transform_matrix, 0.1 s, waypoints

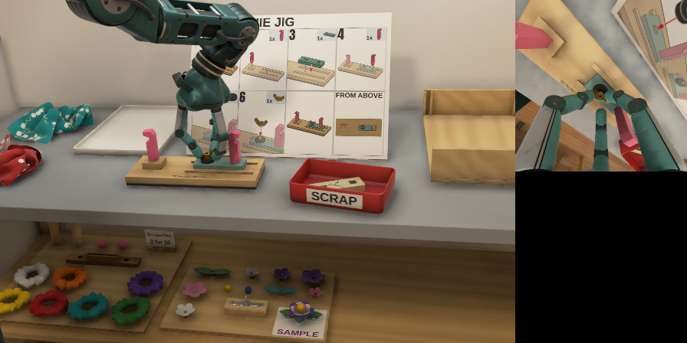R 457 -204 63, 1 0 -100, 38 -92 1, 23, tips 0 -20 153, 13 8 156, -20 12 153. Camera -575 -635 541, 86 28 -43, 28 -96 -6
matrix: 0.925 0.381 0.005 0.457 0.381 -0.925 -0.004 -0.204 0.003 0.005 -1.000 0.063; gripper: 0.023; thumb: 0.000 -0.020 0.153; index: 0.013 0.008 0.156; middle: -0.020 0.012 0.153

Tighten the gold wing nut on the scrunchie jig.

matrix: 0.937 0.348 0.005 0.458 0.348 -0.937 -0.004 -0.204 0.003 0.005 -1.000 0.061; gripper: 0.007; thumb: 0.000 -0.022 0.152; index: 0.002 0.001 0.151
